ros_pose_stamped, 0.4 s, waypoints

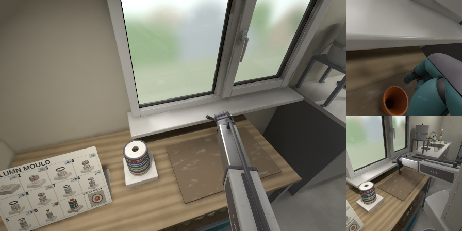R 813 209 90, -1 -1 -100, 96 -27 0, 41, tips 15 6 122, 16 89 122, 6 36 87, -8 32 78, -18 32 70. Base. Camera 31 205 883, 68 30 -68, 40 -92 0
pose: {position: {x: 0.8134, y: 0.2091, z: 0.0899}, orientation: {x: 0.797, y: 0.603, z: -0.005, w: 0.002}}
gripper: {position: 0.0409}
thumb: {thumb_x: 0.0154, thumb_y: 0.0065, thumb_z: 0.1221}
index: {index_x: 0.0156, index_y: 0.0886, index_z: 0.1224}
middle: {middle_x: 0.0064, middle_y: 0.0361, middle_z: 0.0872}
ring: {ring_x: -0.0084, ring_y: 0.0318, ring_z: 0.0781}
little: {little_x: -0.0178, little_y: 0.0319, little_z: 0.0703}
base: {forward: 0.0000, left: 0.0000, turn_left: 0.000}

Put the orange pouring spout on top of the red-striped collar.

pose: {position: {x: 0.8254, y: 0.1985, z: 0.0814}, orientation: {x: 0.818, y: 0.575, z: -0.005, w: 0.003}}
gripper: {position: 0.0406}
thumb: {thumb_x: 0.0153, thumb_y: 0.0065, thumb_z: 0.1220}
index: {index_x: 0.0156, index_y: 0.0885, index_z: 0.1221}
middle: {middle_x: 0.0059, middle_y: 0.0363, middle_z: 0.0870}
ring: {ring_x: -0.0085, ring_y: 0.0318, ring_z: 0.0776}
little: {little_x: -0.0176, little_y: 0.0322, little_z: 0.0700}
